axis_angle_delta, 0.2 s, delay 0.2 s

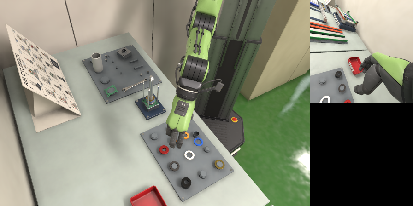R 671 -244 213, -1 0 -100, 97 -23 -1, 48, tips 15 15 125, 24 78 126, 6 78 125, -10 41 66. Base. Camera 1102 -273 881, -63 -8 -77, -16 99 3

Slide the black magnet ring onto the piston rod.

position: 0.6 0.3 0.0; rotation: -0.09 -0.28 0.96 0.7; gripper: 4.8; thumb: 0.0 0.0 0.0; index: 0.0 0.0 0.0; middle: 0.0 0.0 0.0; ring: 0.0 0.0 -0.1
base: 0.0 0.0 0.0
